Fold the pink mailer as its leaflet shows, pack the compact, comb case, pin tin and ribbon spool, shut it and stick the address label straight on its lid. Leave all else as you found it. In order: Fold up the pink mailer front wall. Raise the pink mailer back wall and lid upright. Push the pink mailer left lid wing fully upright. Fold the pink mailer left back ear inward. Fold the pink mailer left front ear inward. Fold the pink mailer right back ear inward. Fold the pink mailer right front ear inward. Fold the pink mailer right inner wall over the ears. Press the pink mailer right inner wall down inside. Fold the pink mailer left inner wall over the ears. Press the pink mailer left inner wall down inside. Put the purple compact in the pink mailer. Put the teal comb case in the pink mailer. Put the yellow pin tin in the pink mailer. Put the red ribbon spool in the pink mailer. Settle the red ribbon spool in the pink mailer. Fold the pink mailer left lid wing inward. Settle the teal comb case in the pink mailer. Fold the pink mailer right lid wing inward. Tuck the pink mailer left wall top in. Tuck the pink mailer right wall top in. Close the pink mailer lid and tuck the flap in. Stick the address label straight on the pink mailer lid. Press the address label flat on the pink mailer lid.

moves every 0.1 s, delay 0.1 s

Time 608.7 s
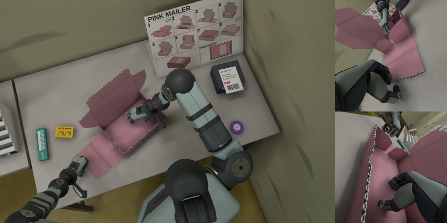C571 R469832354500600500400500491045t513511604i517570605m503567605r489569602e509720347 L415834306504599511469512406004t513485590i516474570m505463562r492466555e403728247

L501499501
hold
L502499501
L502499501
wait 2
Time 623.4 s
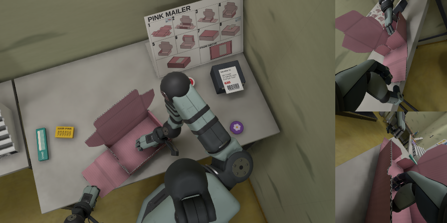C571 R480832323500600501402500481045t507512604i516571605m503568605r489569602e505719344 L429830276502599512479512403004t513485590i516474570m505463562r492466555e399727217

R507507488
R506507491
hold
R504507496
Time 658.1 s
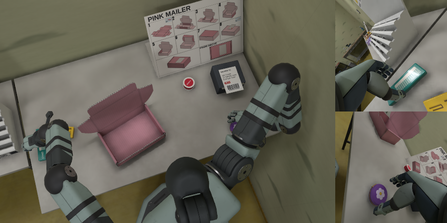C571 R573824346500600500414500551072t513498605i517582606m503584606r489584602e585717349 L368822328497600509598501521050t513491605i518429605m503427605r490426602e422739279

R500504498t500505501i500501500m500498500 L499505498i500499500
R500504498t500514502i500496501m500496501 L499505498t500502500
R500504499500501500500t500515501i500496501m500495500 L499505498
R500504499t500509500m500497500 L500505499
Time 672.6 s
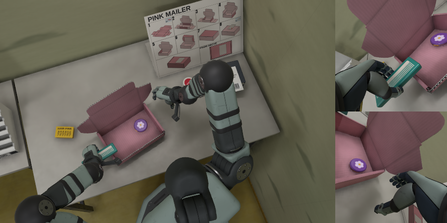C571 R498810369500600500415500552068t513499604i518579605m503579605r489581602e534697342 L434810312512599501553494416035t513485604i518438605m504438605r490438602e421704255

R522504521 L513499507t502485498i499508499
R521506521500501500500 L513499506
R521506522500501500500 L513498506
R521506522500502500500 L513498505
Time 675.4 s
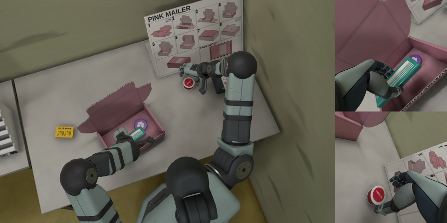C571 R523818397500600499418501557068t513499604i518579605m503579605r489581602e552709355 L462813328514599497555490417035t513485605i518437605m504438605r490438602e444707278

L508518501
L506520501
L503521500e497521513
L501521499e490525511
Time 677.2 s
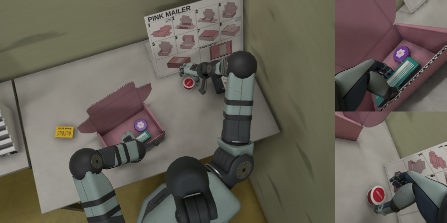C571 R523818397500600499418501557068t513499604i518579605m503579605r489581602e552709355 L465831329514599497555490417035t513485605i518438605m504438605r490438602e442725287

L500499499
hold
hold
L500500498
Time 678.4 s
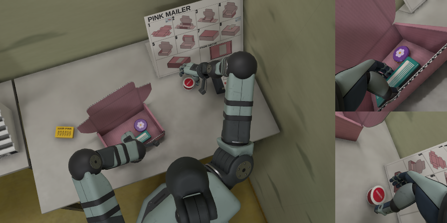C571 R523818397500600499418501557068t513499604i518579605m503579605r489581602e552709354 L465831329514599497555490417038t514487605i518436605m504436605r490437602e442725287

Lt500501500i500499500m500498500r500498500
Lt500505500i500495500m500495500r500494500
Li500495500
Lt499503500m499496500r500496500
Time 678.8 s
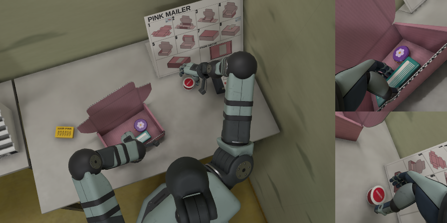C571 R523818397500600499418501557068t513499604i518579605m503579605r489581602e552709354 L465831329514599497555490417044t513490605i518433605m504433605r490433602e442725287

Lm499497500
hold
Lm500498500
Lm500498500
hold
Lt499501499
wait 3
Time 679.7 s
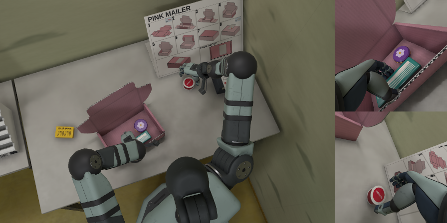C571 R523818397500600499418501557068t513499604i518579605m503579605r489581602e552709354 L465831329514599497555490417048t512491604i518431605m503429605r490430602e442725287

Lm500500501
L500499497
hold
Lt500502501
hold
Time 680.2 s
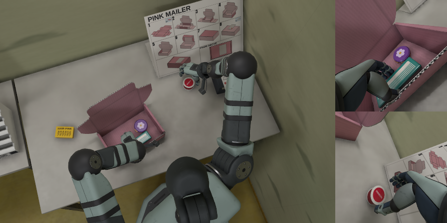C571 R523818397500600499418501557068t513499604i518579605m503579605r489581602e552709354 L465831329514599497555490417049t512492604i518431605m503430606r490430602e442725287

Lm501500500
Rt500498500i500502500m500502500r500501500 L499497499m501501500
R500500499 L499486500t501500500
R499501498499501501500m500502500 L499475501t501497500i500502500m500501499
R499502498 L497469500t501492499i500504500m499502499
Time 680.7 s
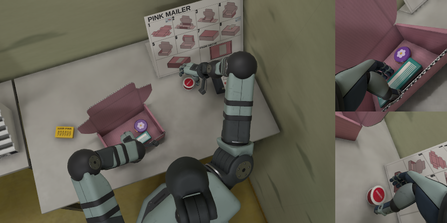C571 R523819397500600499418501557071t513497604i518581605m503581605r489581602e552710355 L465827329514599497555490417049t512492605i518431605m504430606r490430602e442721285

R500502498499501501500 L497469498t500499500i500499500m499500500
R500501498499501501500 L496470497
R500501499499502501500 L495472496
R500502500 L490478495500501500500
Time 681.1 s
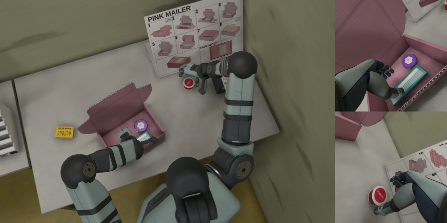C571 R523820396498600497419500559072t513497604i518581605m503582605r489582602e553711355 L463815329514599497555490417046t513490605i518431605m503431605r490430602e440711278

R501502500499501501500 L483486494500503501500
R500502499499501501500 L476492492500504501500
R500501499499501501500 L473497491501505501500
R500501499499501501500 L472499491501505501500
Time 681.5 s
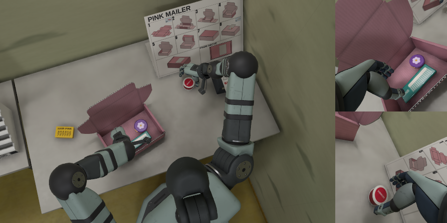C571 R523821397497600496420500560072t513497604i518581605m503582605r489582602e553712356 L455809327513599497552491415047t513490605i518430605m503431605r490430602e432708271

R500501499499501501500 L472500491500505502500
R500502499499501501500 L472500491500505502500
R500502499499501501500 L472500491501505501500
R500502498 L472500491501504501500
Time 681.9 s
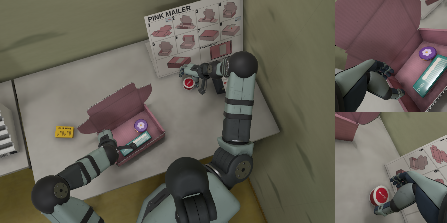C571 R523822397495600494421500561072t513497604i518581605m503582605r489582602e554713357 L443809323510599497545492411047t513490605i518430605m503431605r490430602e423708263

R500502498499501500500 L472500491501504502500
R500502498 L473500491501505502500
R500503499500501500500 L473500492500505501500
R500502499 L472501495500506501500
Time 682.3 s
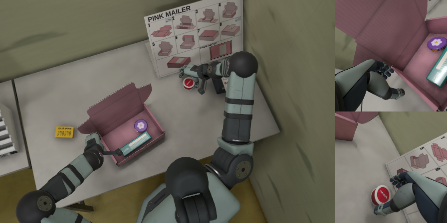C571 R523823396495600493422501562072t513497604i518581605m503582605r489582602e554715358 L431810320508600497539494408047t513490605i518430605m503431605r490430602e415710254

R500502499 L471501499501506502500
R500502499 L471502503501507502500
R501502499 L472502506501507501500
R501502499 L472504508501507501500
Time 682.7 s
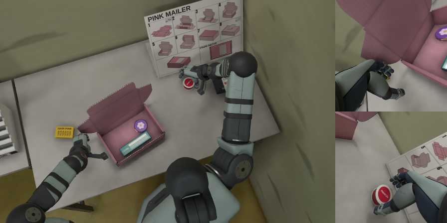C571 R523825397495600493422501563072t513497604i518581605m503582605r489582602e554716358 L419811321505600497530496405047t513490605i518430605m503431605r490430602e410713248

R500502499 L472504508502507502500
R500502499 L472504508502508502500e491514498
R500502498 L472503508501508502500
R500502499 L473503508501507502500
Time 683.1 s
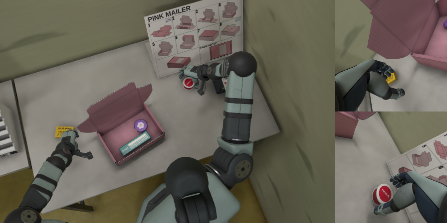C571 R523826397495600493422501563072t513497604i518581605m503582605r489582602e554717359 L407812325503600499519498402047t513490605i518430605m503431605r490430602e407718247

R500502499 L474504509501507502500
R501503499 L477507511501507501500
R501503499 L481509514501507501500
R500503499 L486512517501507500500
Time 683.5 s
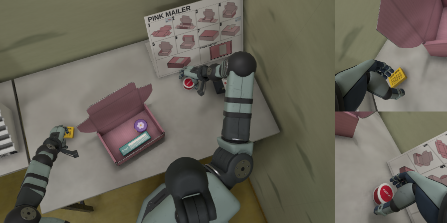C571 R523828397495600493422501563072t513497604i518581605m503582605r489582602e554718359 L396815330500600499509499400047t513490605i518430605m503431605r490430602e406724251

R500502499 L488514521501507500500
R500502498 L489516523500506500500
R499502499 L490514521500505500500
L494508512501503500500
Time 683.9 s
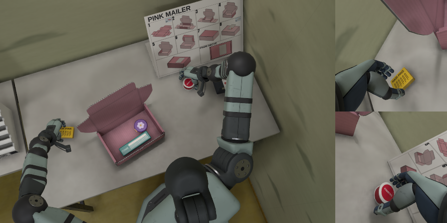C571 R523829397495600493422501563072t513497604i518581605m503582605r489582602e554719360 L391822340500600499499499400047t513490605i518430605m503431605r490430602e407734260

R500500498
hold
hold
hold
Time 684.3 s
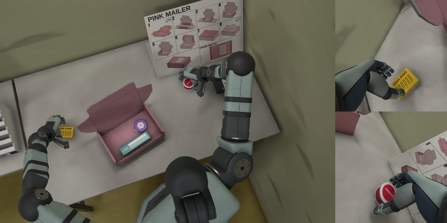C571 R522829397495600493422501563072t513497604i518581605m503582605r489582602e554719360 L389823342500600500497500400047t513490605i518430605m503431605r490430602e407735261

Lt500501500m500499500r500499500
L500501499t500504500i500496500m500496500r500496500
L501503499t500508500i500493500m500492500r500492500
L502505499t500509500i500491500m500491500r500491500
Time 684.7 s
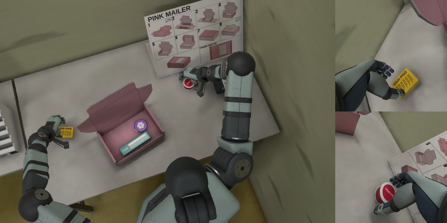C571 R522829397495600493422501563072t513497604i518581605m503582605r489582602e554719360 L389823342500600500497500400052t513493605i518428605m503428605r489428602e407736261

L502506499
L501505498
L501505498
L501505498
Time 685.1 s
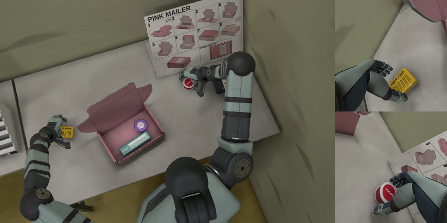C571 R522829397495600493422501563072t513497604i518581605m503582605r489582602e554719360 L390826342500600500497500400067t513500605i518421605m503421605r489420602e407737262

L501505498
L501505498
L501506498
L501506498
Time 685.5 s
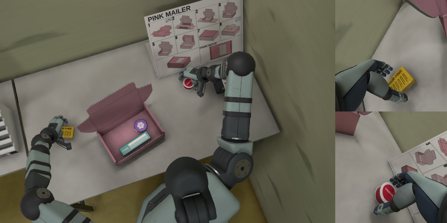C571 R522829397495600493422501563072t513497604i518581605m503582605r489582602e554719360 L391828342500600500497500400067t513501605i518420605m503421605r489420602e407739262

L501505498
L501505499
L501505499
L501505498
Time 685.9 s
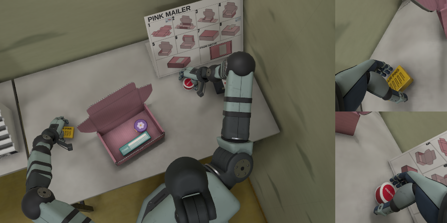C571 R522829397495600493422501563072t513497604i518581605m503582605r489582602e554719360 L391831342500600500497500400067t513501605i518420605m503421605r489420602e407741263

hold
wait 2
L500499499
Rt500502500i500498500m500498500r500497500 Lt500499500i500502500m500502500r500502500
Rt500505500i500495500m500495500r500494500 Lt500496500i500505500m500505500r500505500
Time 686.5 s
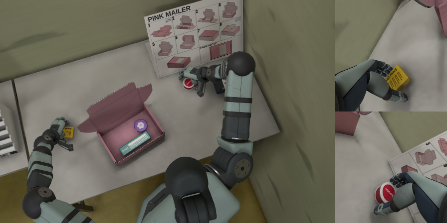C571 R522829397495600493422501563071t513497604i518581605m503581605r489581602e554719360 L391832342500600500497500400067t513501605i518421605m503421605r489420602e407741263

Rt500505500r500494500 Lr500505500
Rt500505500i500495500m500495500r500494500 Lt500497500i500505500m500505500r500505500
Rt500505500i500495500m500495500r500494500 Lt500497500i500505500m500505500r500505500
Rt500505500i500495500m500495500r500494500 Lt500497500i500505500m500505500r500505500
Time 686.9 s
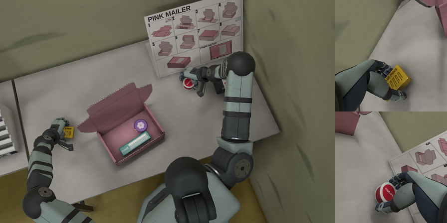C571 R522829397495600493422501563058t513504604i518574605m503575605r490573602e554719360 L391832342500600500497500400056t513496605i518428605m503427605r490427602e407741263

Rt500505500i500495500m500495500r500494500 Lt500497500i500505500m500505500r500505500
Rt500505500i500495500m500495500r500495500 Lt500497500i500505500m500505500r500505500
Rt500505500i500495500m500495500r500495500 Lt500497500i500505500m500505500r500505500
Rt500505500i500495500m500495500r500495500 Lt500497500i500505500m500505500r500505500
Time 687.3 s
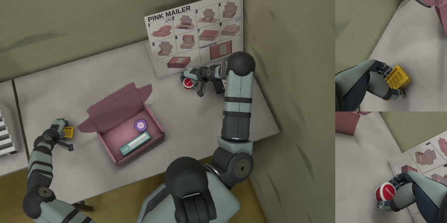C571 R522829397495600493422501563046t513509604i518568605m503568605r490566602e554719360 L391832342500600500497500400046t513493605i518434605m503434605r490433602e407741263

Rt500504500i500495500m500495500r500495500 Lt500496500i500505500m500505500r500505500
Rt500501500i500499500m500499500r500497500 Lt500501500i500505500m500506500r500505500
Rt500506500i500498500m500499500 Lt500497500i500501500m500501500r500501500
Rt500513499i500495499m500498499 Lt500490499i500503499m500500499
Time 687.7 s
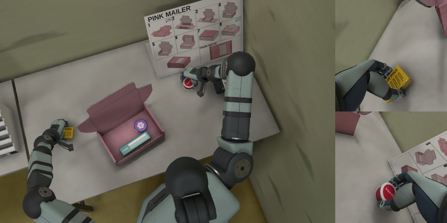C571 R522829397495600493422501563044t513510605i518566606m503567606r490561602e554719360 L391832342500600500497500400044t513494605i518438606m503438606r489438602e407741263

Rt501516498i500492499m500496499 Lt500483498i500505499m500501499r500501500
Rt501513498 Li499507499m500503499
Rt501514498i499490499m500493499r500498500 Lt500484498i499510498m500507498
Rr500497500 Lt500485498
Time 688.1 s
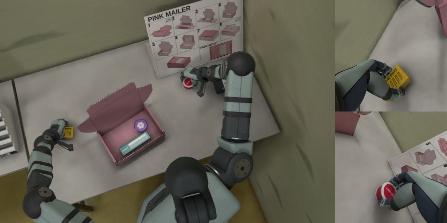C571 R522829397495600493422501563041t513513604i518566605m503567605r490562602e554719360 L391832342500600500497500400041t513490604i517437605m503437605r489436602e407741263

Lr500503499
Lm501506499
hold
hold
hold
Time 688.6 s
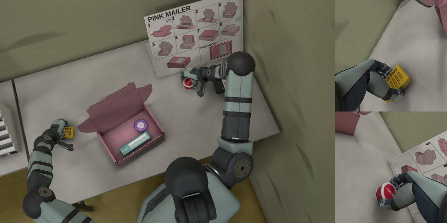C571 R522829397495600493422501563041t513512605i518565605m503566605r489560602e554719360 L391832342500600500497500400041t513491604i517437605m503437605r489437602e407741263

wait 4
Rt499515498
hold
hold
R500492499 L500487498
R500485499 L500476497499501501500t499484498i500509499m500505499
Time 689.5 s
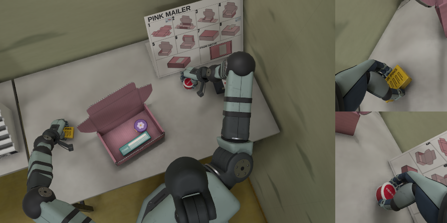C571 R522828397495600493422501563041t512512605i518565605m503566605r489560602e554718360 L391831342500600500497500400041t513491604i517437605m503437605r489437602e407740262

R501483498 L501472493500502501500
R501484498 L503475488500505500500e496484488
R500485498 L504479481500508500500
R500487498 L504484476500511500500
